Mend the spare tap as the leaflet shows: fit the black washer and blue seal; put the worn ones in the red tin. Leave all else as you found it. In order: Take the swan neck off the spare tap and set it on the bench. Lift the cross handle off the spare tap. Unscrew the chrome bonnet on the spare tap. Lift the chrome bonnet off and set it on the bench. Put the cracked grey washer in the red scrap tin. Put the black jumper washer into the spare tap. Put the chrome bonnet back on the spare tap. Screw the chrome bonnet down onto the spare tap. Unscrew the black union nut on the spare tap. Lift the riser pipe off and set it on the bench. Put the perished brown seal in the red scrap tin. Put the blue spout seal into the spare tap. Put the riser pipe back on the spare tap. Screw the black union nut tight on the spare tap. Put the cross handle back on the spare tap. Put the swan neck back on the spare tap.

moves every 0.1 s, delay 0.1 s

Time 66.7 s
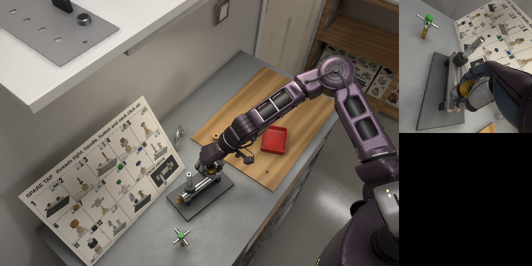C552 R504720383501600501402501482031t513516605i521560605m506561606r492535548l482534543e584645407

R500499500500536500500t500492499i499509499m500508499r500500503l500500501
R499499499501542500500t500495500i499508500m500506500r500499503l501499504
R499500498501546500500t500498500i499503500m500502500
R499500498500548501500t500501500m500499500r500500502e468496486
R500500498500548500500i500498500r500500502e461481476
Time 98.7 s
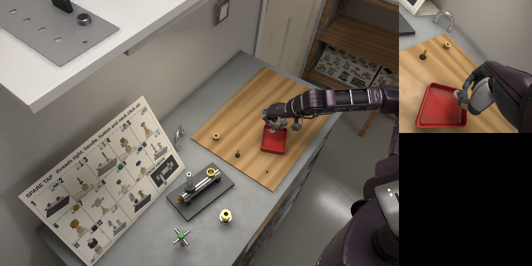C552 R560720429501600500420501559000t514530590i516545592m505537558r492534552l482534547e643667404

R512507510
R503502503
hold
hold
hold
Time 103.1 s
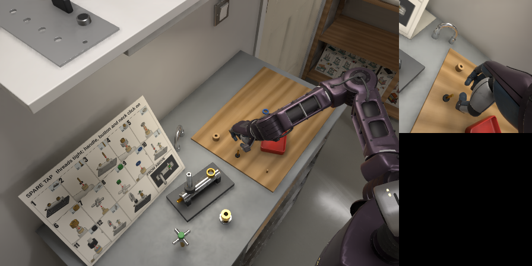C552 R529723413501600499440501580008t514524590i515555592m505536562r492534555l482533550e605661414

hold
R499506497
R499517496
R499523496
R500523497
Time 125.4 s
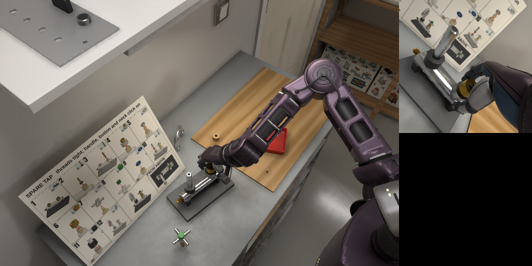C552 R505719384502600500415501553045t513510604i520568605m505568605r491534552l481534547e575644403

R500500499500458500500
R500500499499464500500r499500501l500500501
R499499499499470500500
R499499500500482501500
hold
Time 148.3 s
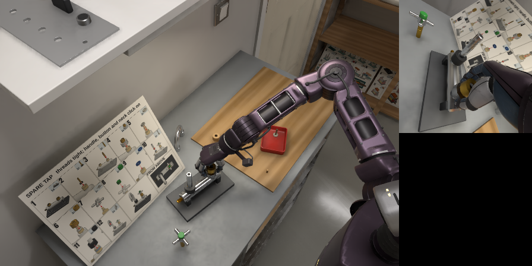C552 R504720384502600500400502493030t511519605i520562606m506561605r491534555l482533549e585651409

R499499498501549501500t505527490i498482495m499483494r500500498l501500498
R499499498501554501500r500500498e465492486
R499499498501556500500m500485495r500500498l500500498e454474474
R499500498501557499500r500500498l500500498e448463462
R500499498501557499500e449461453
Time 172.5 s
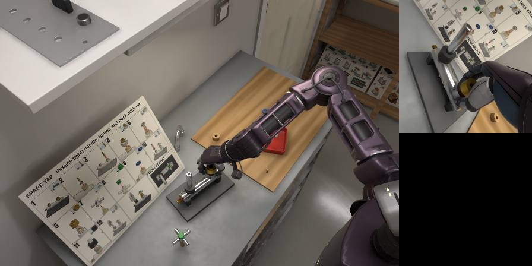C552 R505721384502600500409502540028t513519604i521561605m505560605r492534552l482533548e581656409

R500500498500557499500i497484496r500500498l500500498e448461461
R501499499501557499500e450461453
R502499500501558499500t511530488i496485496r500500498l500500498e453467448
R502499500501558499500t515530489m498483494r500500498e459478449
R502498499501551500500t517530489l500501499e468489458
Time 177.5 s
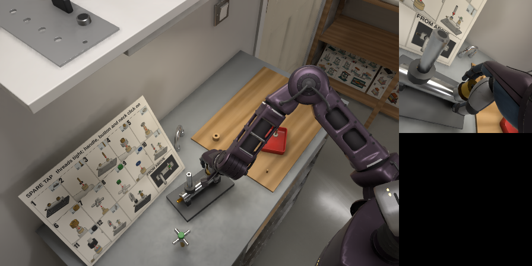C552 R505721384501600500456501590049t511508604i520570605m505570605r492534552l482533547e560636390

Rt501508500i500492500m500491500r500500503l501500503
R499500499500502500500t501512500i500488500m500488500
R499500499500504500500t501512500i500488500m500488500
R499500499500504500500t500509500i500495500m500499500
R499501499500505500500t501509498i499496499m500495498l500500499
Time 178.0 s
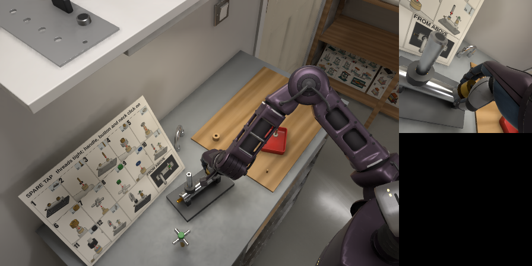C552 R505721384501600499459501591031t512516605i520560606m505561606r492533555l482533550e560636390

R499501499500511500500t502523493i498490497m500488495r500501498l500500498
R499501499500516500500t504535485i498483494m499481492r500500498
R499500499500518500500t505536484i498483494r500500498l501500498
R499500499500518500500t506537484i498482494m499479492r500500498l501500498
R499500499501519500500t508537484r500500498
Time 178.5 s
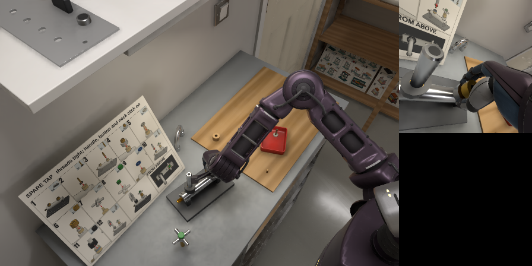C552 R504721384500600499485501599028t508518604i521557605m506560605r492534552l483533547e556637387

R500500499501519499500t510537484r500500498l500500498e488502489
R500500499500519499500t512536485i497485496r500501498l500500498e488498486
R501500499500517499500t514535486i496487496m497480492e489497486
R501500499501510500500t517533487i496489496r500501498l500500498
Rt518531489i497490497m497482493
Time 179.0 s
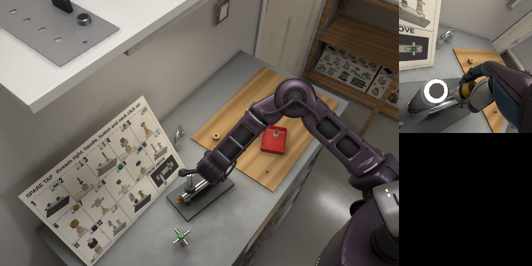C552 R504721384500600499512501599026t504519603i521555605m507561606r492536549l482533545e551637382

Rt519530490i497491497l500501499
R502500499500502499500t519529490r500500499l500501499
Rt518529490r500500499
Rt518529490m499482493l500501499
R502500499500501500500t512519495i498494498m500488496
R503500499500499500500t503505500i499498500m500497500l500500501
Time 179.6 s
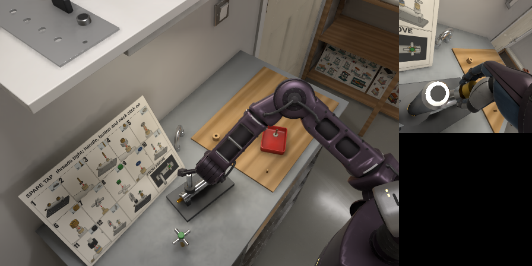C552 R504721384500600499513501599028t507518604i521555605m505561606r492537548l482534543e551637382

R503500499500498500500t499498500i500501500m500501500r500500501l500499501
Rt499496500i500503500m500503500
Rt500493499i500506499m500506499
Rt503492500i499510500m500508500r500498503l501499503
R501498499501497500500t504496500i499510500m500503499r500499503
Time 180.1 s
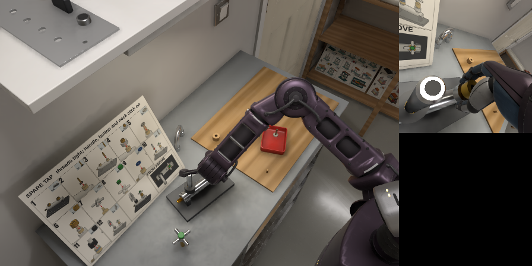C552 R505721384500600499511501599039t507512604i522561605m506566606r492537549l481534544e552637382

R501493499501490500500t504500501i499505501r500497504
R502488498500484500500r500499504l500500501
R502486498500481500500t502501500i499499500r500499503l500500501
R501487499500477500500l500500501
R500492500500464500500r500500501l500500501e527498522
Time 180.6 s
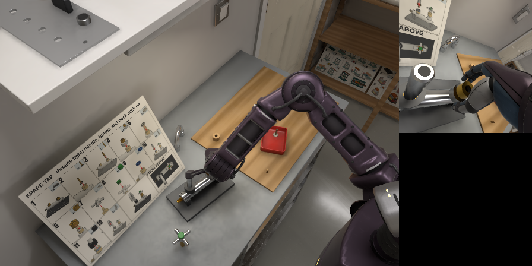C552 R505717384500600499491501600045t512510605i520568606m506568605r492534554l482533547e556633384

R500497499500453500500l500500501e536508534
R501500499499448500500l500500501e543522543
R501500499499448500500l500500501e546530542
R500500500500448500500t500501500l500500501e543526532
R500500499500449501500l501500501e536521522
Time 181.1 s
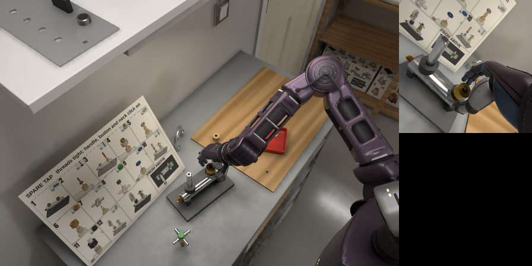C552 R505715384502600499421502561045t512510604i520568605m506568605r492534555l482533548e574639401

R500499498500454501500l501500501
R500500499499460500500e515505507
R499499499499469500500l500500501
R498499499500483501500
hold
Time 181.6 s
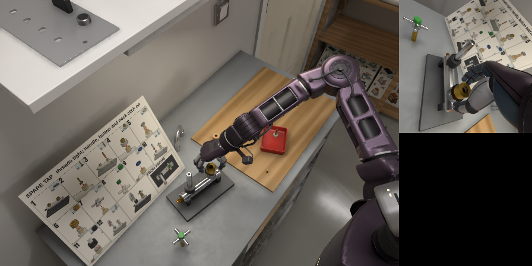C552 R504715383502600500401502489044t512511604i520568605m506568605r492534555l482533550e585644407

R500500499
hold
R501500499500501500500t500509500i500491500m500491500
R501500499500502500500t500512500i500488500m500488500
R500499498500503500500t500511500i500489500m500489500
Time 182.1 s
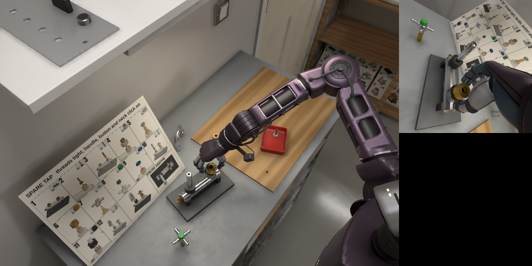C552 R504715384501600501401501485035t512515604i520563605m506563605r492534555l482533550e586645408

R500499498500504500500t501506499i500497499m500498499
R500499498500504500500t502516496i499493498m499494498r500500498l500500498
R501499499500504500500t503527490i498488496m499489495
R501499498500510500500t504529488i498486496m499487495r500500497l501500498e503507503
R501500498500525500500t504530487i498483494m500485494l501500498e500517505
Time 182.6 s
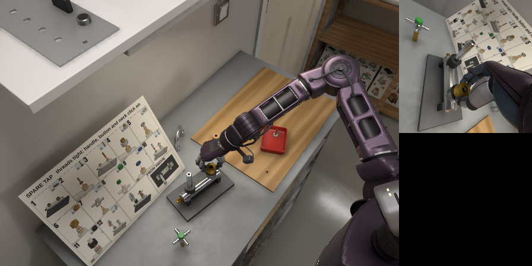C552 R504715384501600500400501493022t512523604i520558605m505557604r492534553l482533548e586644407

R500499499500539500500t505529488i498483495r500500498
R499499499500548500500m500484494r500500498l500500498
R499499499501552500500t506528488r500500498l500500498e467495487
R500500499501554500500t508526490i497486496m499486495r500500498e458481476
R500500499500554500500t511523492i497488497m498488496r500500498l500501498e454467464
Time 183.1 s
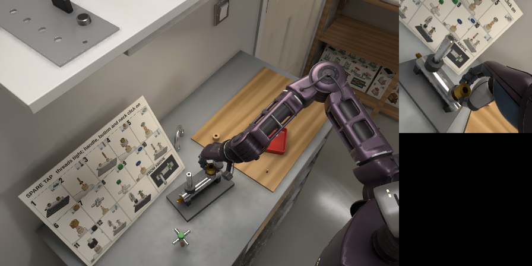C552 R505715384501600499424501565020t506524603i521556605m506558605r492534550l482533546e578648406

R500500498500554500500t514519494i497490497m498489496r500501498e453462453
R500499498501555499500t516516495i497492497m499493497e455468449
R498499497501555499500t516511497i498493498m500498499l500501499e460481451
R495499496500552500500t514508498i499494498m500502501r499501499e466491457
R494499497500534500500t514508499i499491498m500500501e480496473
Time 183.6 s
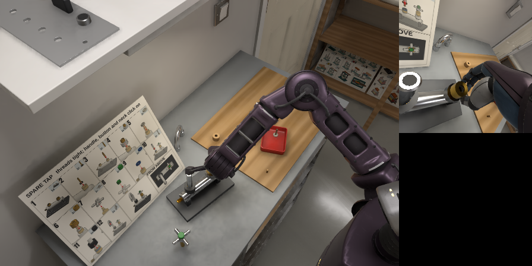C552 R508716384501600499512500599012t505529602i520556605m505550602r492535548l482534544e555633384

R492499498500514501500t508507499i499493499
R494499500m500497500r500501499
Rt509505500i499493499m500499500
Rt508503500i500495499
R494500499499498500500t503501500i500498500m500501500
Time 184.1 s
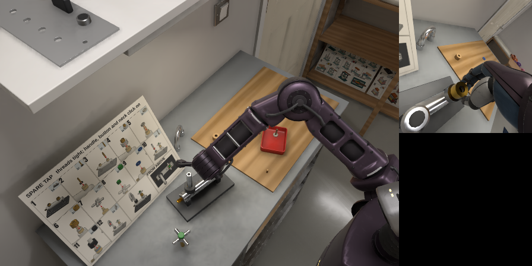C552 R507715383500600500532500595012t503529602i520556606m505551604r491536547l482535543e550632376

R494500499499496500500t500499500i500501500r500499500
Rt501498500i500503500m500503500
Rt502496500i500505499m500504499
Rt507484502i500514499m500515500r500499503l500499502
R498499499t511481502i500510499m501516500l500498505
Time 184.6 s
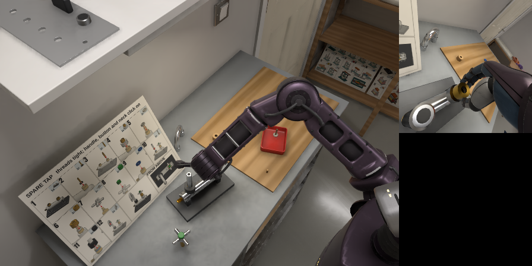C552 R506715383500600500529500596023t501524602i520561606m504557604r492535547l482535543e550632377

R500490499t511485502i500505500r500499506
R500478498t505495500m501503500l500500502
R495470493t502501500m500499501l501500501e505481487
R488468488500499500500t500502500r500500502l501500501e500481479
R479468480e494484471
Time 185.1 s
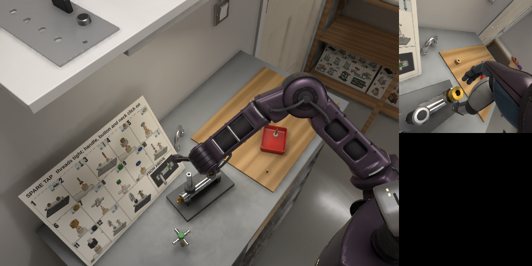C552 R504706382500600499529501596048t513509604i520569605m505570605r492534554l482533548e552627375

R472470475500499500500l500500502e488489463
R470484474500499500500r500500501e483498462
R472499476e480509468
R483516485500499500500e483516487
R494528495e489520506
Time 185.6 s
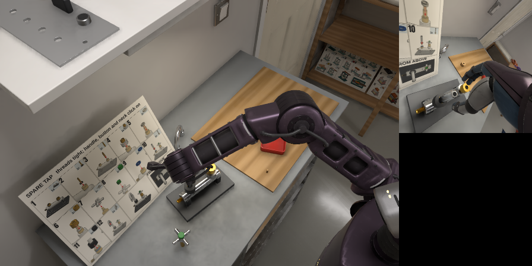C552 R491698370501600499528501596047t513510604i520569605m505569605r492534555l482533550e545625357

R501535500e491522514
R502536499e491524514
R501533498e492523511
R501527498e494520509
R501515499
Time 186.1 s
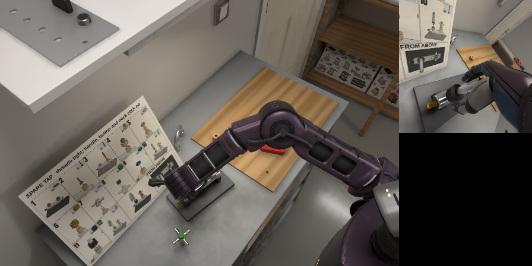C552 R490716370501600499527501596047t513510604i520569605m505569605r492534555l482533550e540637362

R501505499
R501501499
hold
Rt500505500i500495500m500495500
R501500499500499500500t500512500i500488500m500488500
R502500499500497500500t500512500i500488500m500488500e502500504
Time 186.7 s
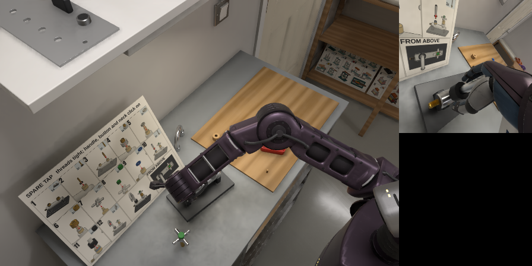C552 R490718370500600499527501596045t513510604i520568606m505568605r492534555l482533550e539639363

R502500499501496500500t500505500i500498500m500495500e502501506
R501500499501496500500t501510497i499496498m500497498r500500499l500500499e502501506
R501501499500492500500t502526491i498487496m500491495r500500498l500500498e504500508
R501501499500486501500t504539482i498479493m499484492r500500497l501500498e507499513
R501500500500483501500t504539481i498479493m499484493l501501498e508499515
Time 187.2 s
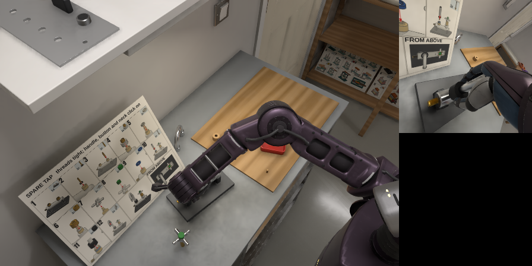C552 R491718370501600499519501598027t513519604i520560605m505557604r492534555l482533549e540640366

R501500500500483500500t504540481i498477492m499483493r500500498l501501498e508502517
R500500500501483500500t504540480i497477492m500483493r500500498l500500498e508504517
R500500500501483500500r500500498l500500498
R500501499500483500500t505537482i496479493m501486494r500500498l500500498
R500501500500483500500t505535484i497480493r500500498
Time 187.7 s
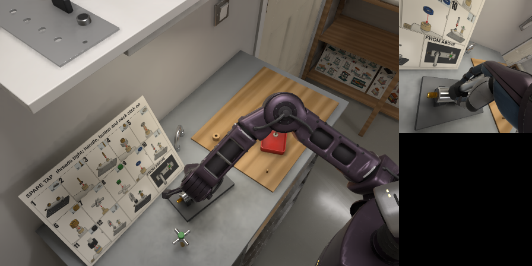C552 R491718370501600499488501599025t512520604i520559605m504556604r492534551l482533546e544640374

R500501499500489500500t504533486i497480494m501487495r500500498l500501498
Ri497481494m501488495r500501498
Rt503531487m500489496
Rt503531488i498482494l500501499
Rt502525492i498485496m500491497r500501499
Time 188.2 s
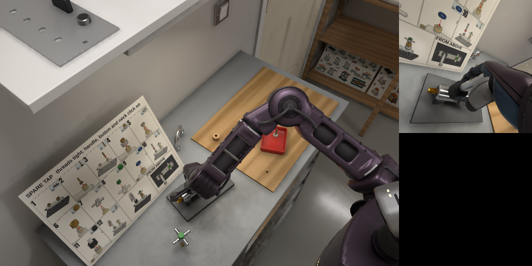C552 R490718371501600499472501596025t513520604i520560605m504556604r492534548l482535543e547639377

R498501499500501501500t501510498i499494499m501497499r499500500
R497500498500504500500t500499500i499501500m501501500r500499500l500499501
R497500498501516500500t500498500i500503500m500503500r500499501
R498500498501528500500t501496500i500505500m500504500
R499501498500535500500t502493499i500508500m500509500r500500503l500500501e483502472
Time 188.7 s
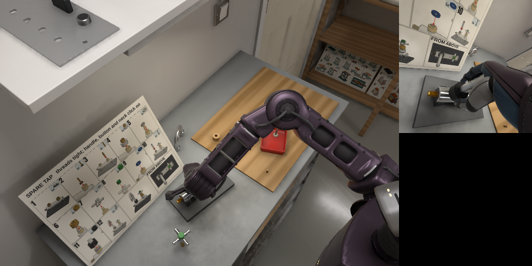C552 R490718371500600499487501599031t511516604i520562605m505559604r492534548l482534544e545640375

R499501498500535500500t502494500i500504500r500499503l500500501e483496463
R499499498501523500500t500497500m501504501r500500505l501499504
Rt499500501l500499503e495499488
R501500500500502500500t499502500l500500503
Rr500500502l500500501
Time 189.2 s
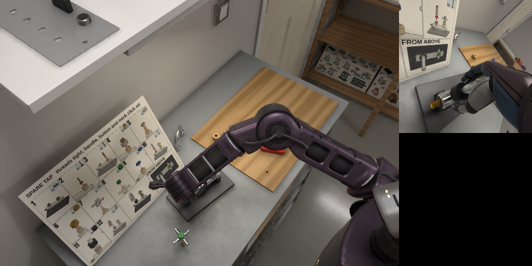C552 R490718370500600499527501596043t513511605i520567605m506566605r492534554l482533547e539640364

Rt500501500l501499502
Rt500505500i500495500m500495500l501499502
R501500499500498500500t500507500i500493500m500493500
R501500498500497500500t501508499i499496500m500496499
R501499498500496500500t501518496i499492498m499492497r500500498l500500498e501501504
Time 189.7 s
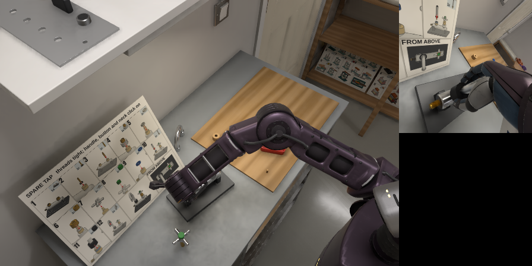C552 R490718370500600499526501597032t513516605i520561605m506561605r492533555l482533550e539640363

R501499499500494500500t502525492i499489497m499489496e503500507
R501500500500480500500i499489497r500500497l501500498e508500518
R501500500501464500500t502525492i499488497m500489496l501500498e516501532
R501499499501455501500t502527491i499487497m500489496r500500498e521499535
R500500499500453501500t501528490i498486496m500488496r500500498l500500498
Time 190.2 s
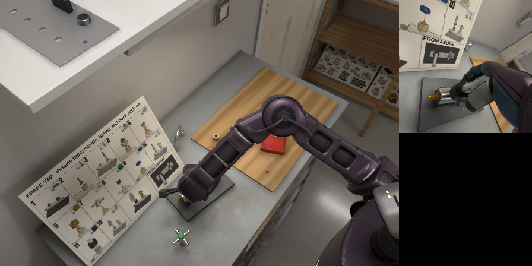C552 R490718370501600499488501599027t514519604i520560605m505558604r492533552l483533547e543640371

R500500499500452500500r500500498l500500498e526500534
R500500498500452500500r500500498e529514542
R500500498500452500500e531520542
R501500499500453500500r500501498l500501499
R501500498500453501500
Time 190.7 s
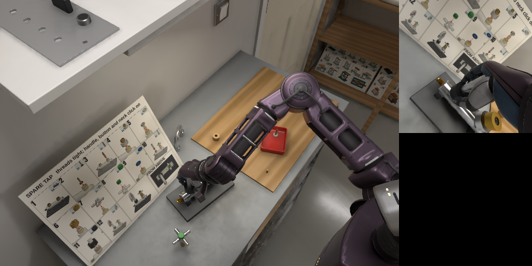C552 R489718371501600499416501554026t513520604i519560605m505558605r492533550l482533545e557643391

R501501498500453500500
R501501498500457500500
R501501498500464500500t501527490i499485496r499501499l500501499
R501501498500469500500
R501501498500481500500
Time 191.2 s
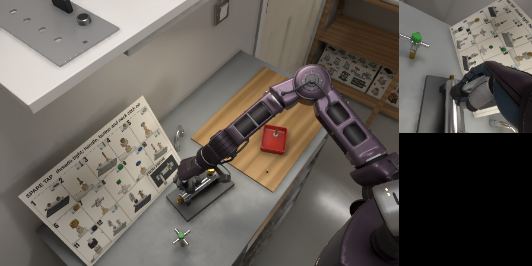C552 R488718370501600501402501481026t512520604i519560605m505559605r492534548l482534543e566644399

R501501498499493500500
hold
hold
R501500498500502500500t502520494i499489498m500490497r500501500
R501500498500506500500t501507498i500496499m500496499e499499499
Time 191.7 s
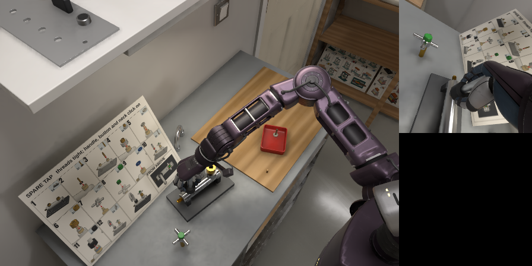C552 R488718370500600501405500470026t511520604i520560605m505559605r491535548l482535543e567647400

R501501498500517499500t500499500i500501500m500501500r500499500e500503501
R502501498500528499500t500497500i500503500m500503500r500499500e498510502
R501500499500536500500t501496500i500505500m500504500
R500500500500543500500t502492500i500507500m500506500r500500503l500500502
R500500499500547500500t501494500l500499503
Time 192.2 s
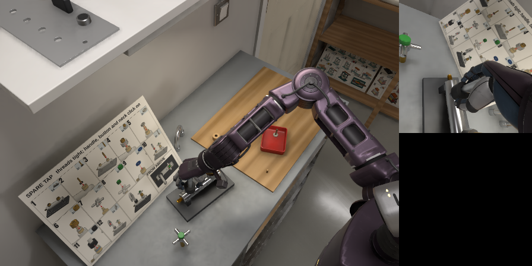C552 R489718370501600501401501512035t511516604i520565605m505564605r492534548l482535543e567648400

R500500498500548501500t501497500i500501500m501502500r500501504l500499505e474496480
R501500498500549501500i500498500r500499504e470493474
R501500499500549500500r500499504l501499503e468484465
R501500499501549499500m500499500l501499502e467477455
R501500499501549500500l500500501e468480451
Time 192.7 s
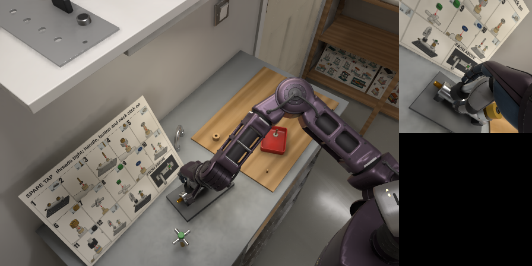C552 R489718370501600498445502584042t513512604i520566605m506567605r492534554l482533549e553645389

R500499499501548500500r500500501l500500501
R500499499501548500500e475499459
R501500499500542500500e479496458
R500499498501524500500
hold
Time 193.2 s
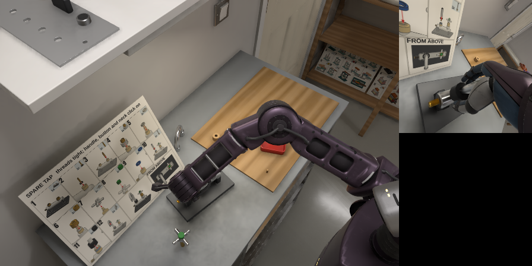C552 R490718370500600499525501597042t513512604i520566605m505566605r492533555l482533550e539640364

hold
hold
hold
R500499498500499500500t500502501i500498500m500497500
R500499499500497500500t500512501i500488500m500488500
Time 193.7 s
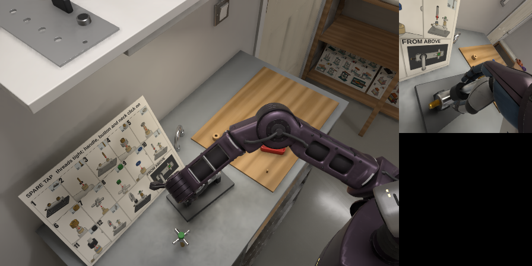C552 R490718370500600499525501597041t513512604i520566605m505566605r492533555l482533550e539640364

R501500499500496500500
R501500499500492500500t500507499i500497500m500497499e503499506
R501500499500475500500t501517495i499494498m499494497r500500498l500500498e512500524
R501500499500456500500t502527490i498488496m499489495l501500498e521501539
R500499499500446501500t502528490i498486496m500488495r500500497l501500498
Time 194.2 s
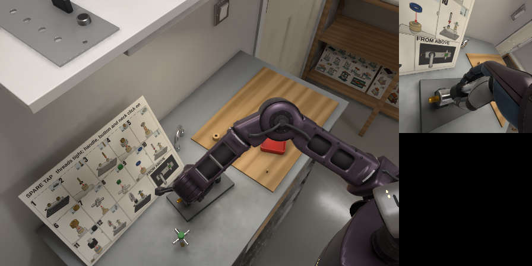C552 R490718370501600499498501600028t513519605i520560605m505559605r492533554l482533549e541640369

R500499499500443501500t502529490i498483496m500486495l501500498e531499541
R500499499500443500500r500500498e535515549
R500499499500444500500r500500498l500500498e537520547
R501500499500444500500t501525491i498485495m500487495r500500498l500500498
R501500498500445500500t501527490r500500498
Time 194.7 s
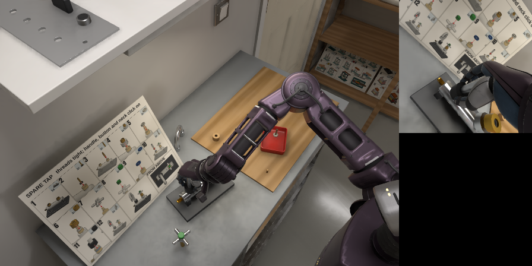C552 R489718370501600500413501549026t514520605i520560606m504558605r492533551l482533546e557644392

R501500498499453500500t501529489i498484495m500486495r500500498l500501498
R501500498499461500500t501528489r500501498
R501500498500466500500
R501500498500476500500
R500500498499489500500
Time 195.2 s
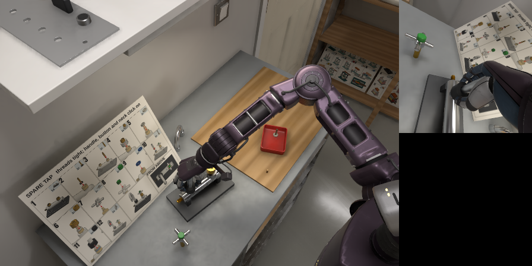C552 R488718370501600501403501475026t512520604i521560605m504559605r492534548l482534544e567645400

R501500498499497500500m501485494r500501499l500501499
hold
hold
Rt502526491i497485496m500486495
R501499498500502499500t501513497i499493499m500493498
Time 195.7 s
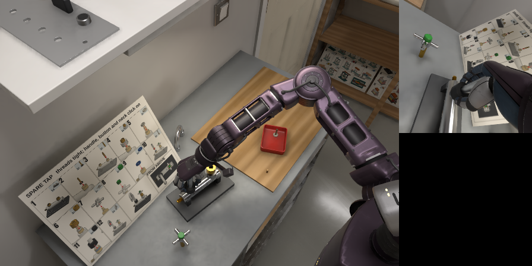C552 R488718370500600500405500470026t512520604i521560605m505559605r492535547l482535543e568647401

R501499498500506499500t500499500i500501500m499500500e499498499
R501500498500516499500t500498500i500502500m500502500e499502500
R501500498500528499500t501496500i500504500m500504500e499509502
R501500499501535500500t501492500i500507500m501507500r500500502l500499502
R500500500501541501500t501493500m500506499r500499503l500499503
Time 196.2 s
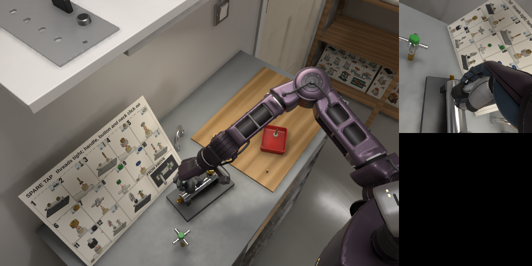C552 R489718370502600500400502498034t512517604i521564606m505564606r492535547l482535543e567648401

R499499499500546501500t500497500i499502500m500503499l501498503
R499499498500548500500i499499500m500499500r500499505l500499504e473497480
R500500498500548500500t500501500e468489471
R500500498501548500500e467481463
R500500498501548499500r500500502l501500501e466475453
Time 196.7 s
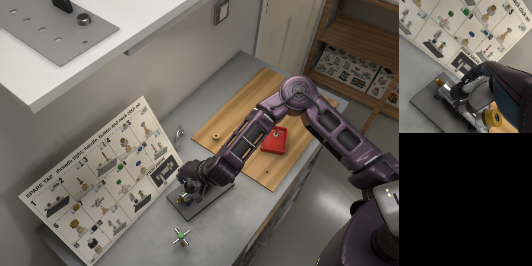C552 R489718371500600499432501573042t512512604i520567606m505566605r492533554l482533548e557647393

R500500498500548499500l501500501e469479451
R500499499500548500500
R501499499501548500500l500500501e476500460
R501499499500542499500e479496457
R499498498500524500500
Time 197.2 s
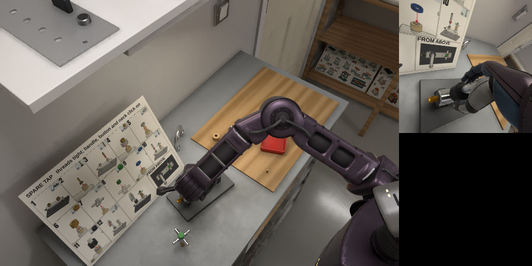C552 R490718370500600499512501599041t512512604i520567606m505566605r492533555l482533550e542641371

hold
R501500499500501500500
hold
hold
R501500499501498500500t500508500i500491500m500491500
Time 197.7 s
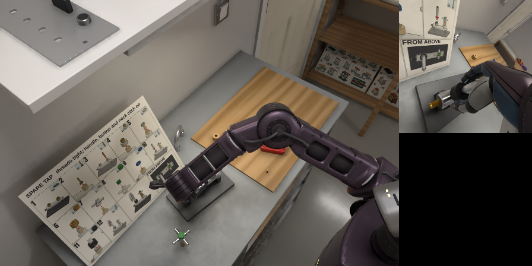C552 R490718370500600499526501597041t512512604i520567606m505566605r492533555l482533550e539640364

R501500499501497500500t501504500i500498500m500498500
R501499499500496500500t501513498i499494499m500494498r500501499l500500499
R501499499500492500500t500504500i500494500m500494500r499500500l500500501e503499507
R501500500500475500500t500498500i500497500m500495500l500500501e511501525
R501500500500456500500t500506499i500496499m500498499l501500500e521501539
